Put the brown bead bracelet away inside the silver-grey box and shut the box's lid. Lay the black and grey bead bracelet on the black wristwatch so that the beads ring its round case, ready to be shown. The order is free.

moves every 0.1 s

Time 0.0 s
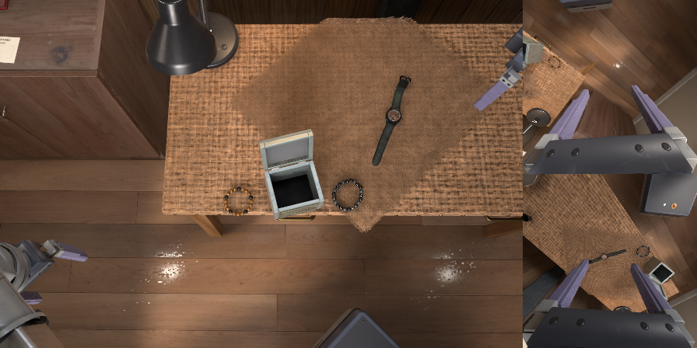C574 R593676341500600500429500430080e595614316 L412676261500600500429500430080e430614243

R500499499500500500460 L500499499
R495499497502501501460
R486498493506502503460
R476497487510503505500
R469495483513504506460
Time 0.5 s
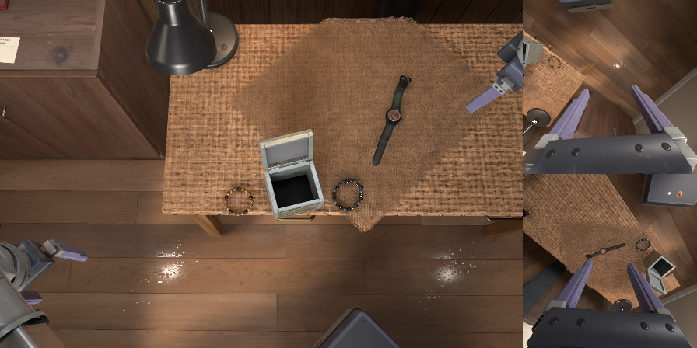C574 R587676338496599509427503432062e592614309 L412676261500600500429500430080e430614243

R463494481514505507465
R461492480513507508500
R459492478511509508500
R457493476508510508500
R457494475505511507500
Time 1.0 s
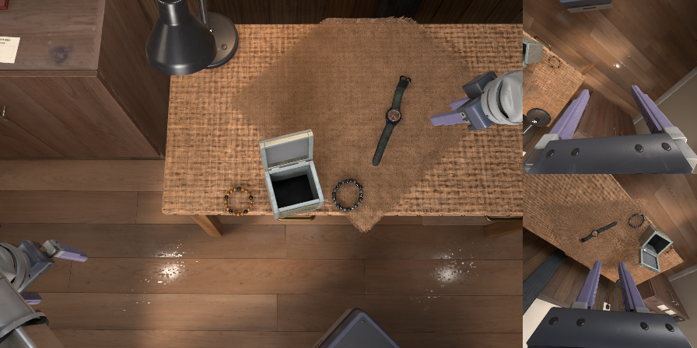C574 R566673327486595529417505444032e582614286 L412676261500600500429500430080e430614243

R457495475503513506500
R463496477502512506500
R472497482501509505500
R484498490501505503500
hold
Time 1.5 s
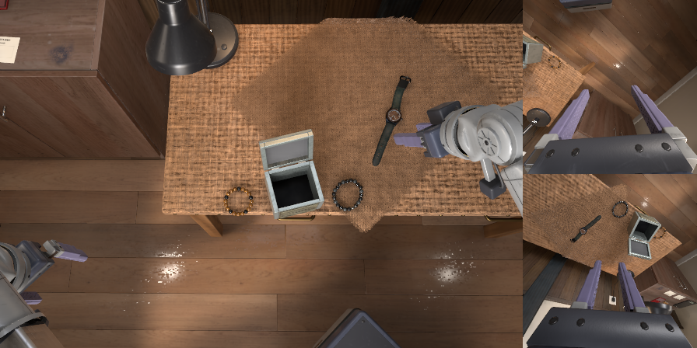C574 R552672319485593534409500458032e571614274 L412676261500600500429500430080e430614243

R499499499
hold
R500499499
hold
R500502499 L500501500
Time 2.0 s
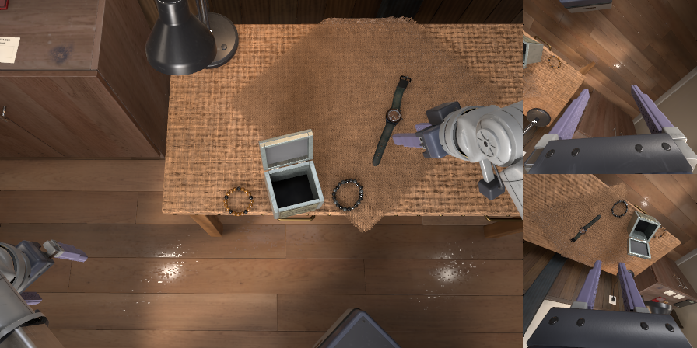C574 R552672318484593534409500458032e571614274 L412676261500600500429500430080e430614243

R500506499e500506501 L500505500e500506500
R500510499e500511501 L500510500e500511500
R500514500e500515501 L500514499e500515499
R500519500e500519501 L500519499e500519499
R500523500e500523502 L501523499e500523499
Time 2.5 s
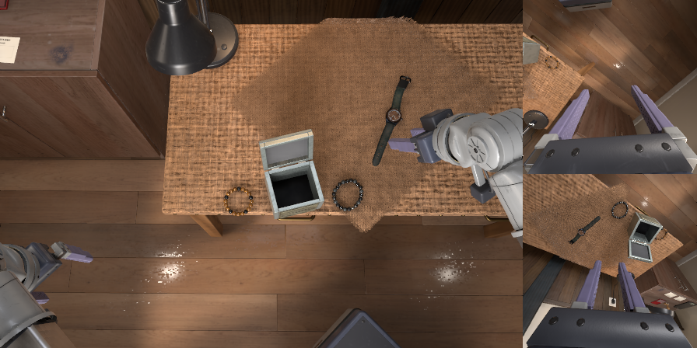C574 R552679319484593534409500458032e571620274 L412684261500600500429500430080e429620243

R500527499e499524502 L501526500e501524500
R501530499e498524504 L500529500e500524500
R501529499500500500500e499524504 L500529499e500524500
R500529500e499524503 L500530499e500524499
R500529499e499524502 L500530499e500524500
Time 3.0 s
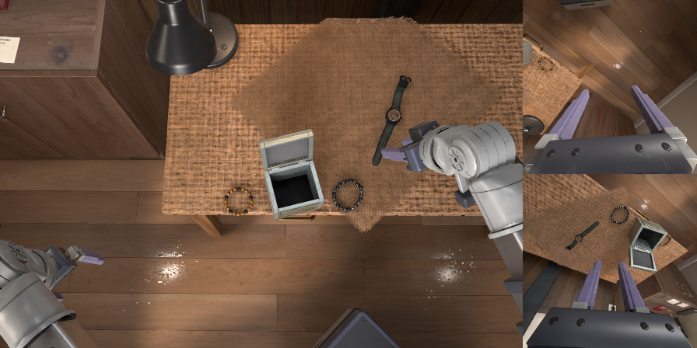C574 R552692319485594532409500458032e570632275 L412696261500600500429500430080e430632243

R500528499e500524501 L500529500e500524500
R500528499e500524500 L500529499e500524500
R500528500e500524500 L500530499e500524500
R500528500e500524500 L500529499e500524500
R500528499e500524500 L500529500e500524500
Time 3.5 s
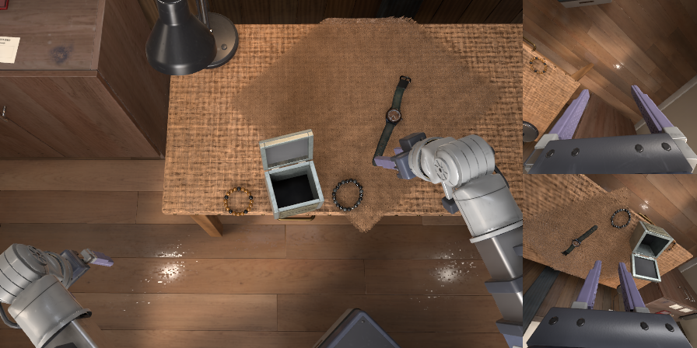C574 R552705319485594532409500458032e570645275 L412709261500600500429500430080e429645243

R500528499e500524500 L501529500e500524500
R500528499e500524500 L501530500e500524500
R501528500e500524501 L500530499e500524500
R501528500e500524501 L500530499e500524500
R500528500e500524501 L500530499e500524500
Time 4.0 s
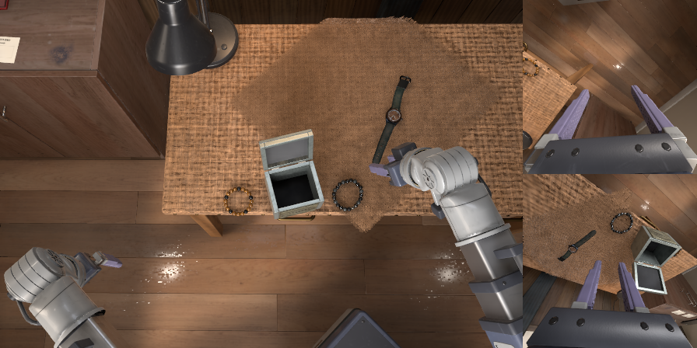C574 R552717319485594532409500458032e570657275 L412721261500600500429500430080e429657243

R500527499e500524500 L500529500e500524500
R500528499e500524500 L500530500e500524500
R500527499e500524500 L500529500e500524500
R500528500e500524501 L501529499e500524500
R500529499e500524501 L500530499e500524500
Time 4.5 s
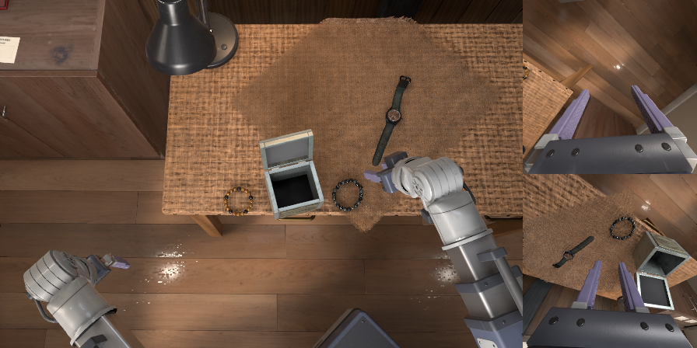C574 R552729318485594532409500458032e570670275 L412734261500600500429500430080e430670243

R500528500e500524501 L500529499e500524500
R500528499e500524500 L500530500e500524500
R500527500e500524500 L500529500e500524500
R500526499e500524500 L500528500e500524500
R500524500e501524498 L500526499e500524500
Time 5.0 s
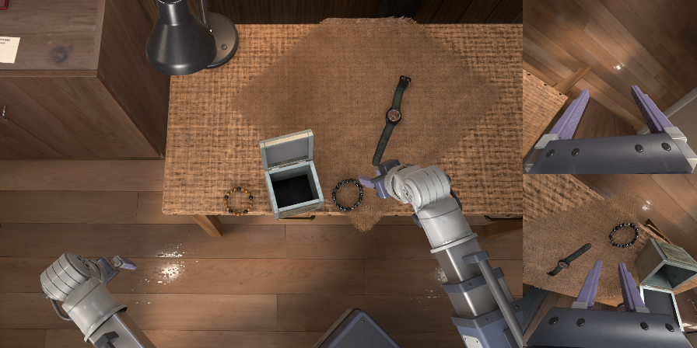C574 R552742318485593532409500458032e570682275 L412746261500600500429500430080e429682243

R500520499e502522497 L500521499e500522500
R501514500e501516498 L500515499e500516500
R501508499e501509499 L500508500e500509500
hold
hold
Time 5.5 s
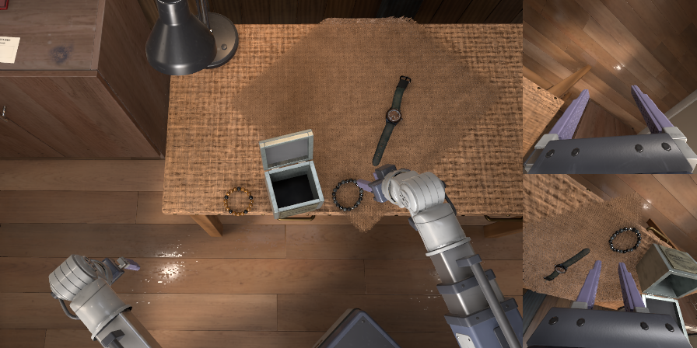C574 R552748318485593533409500458032e571689274 L412752261500600500429500430080e429689243

hold
R500501500 L501501499
R500507500e500508500 L501507499e500508500
R500515500e500516500 L500515500e500516500
R500523500e499521502 L500523500e500521500
